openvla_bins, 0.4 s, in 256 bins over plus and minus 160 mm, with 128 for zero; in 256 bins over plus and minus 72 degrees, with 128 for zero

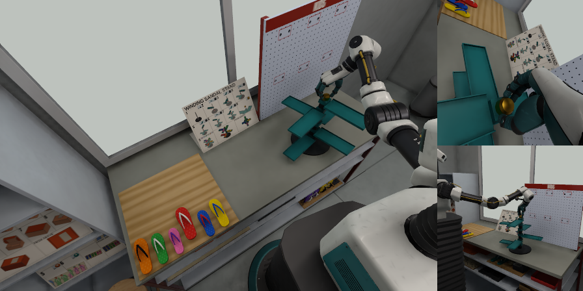R 495 -232 969, 12 60 79, -99 7 10, 29, tips 15 22 124, 24 66 125, 6 65 126, -10 40 66, -21 39 59. Base. Camera 1025, -12 -60 -79

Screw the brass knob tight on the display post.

129 128 128 133 152 159 33 128 135 126 127 126 128 128 126 127 128 128 127 128 128 128 128 128 128
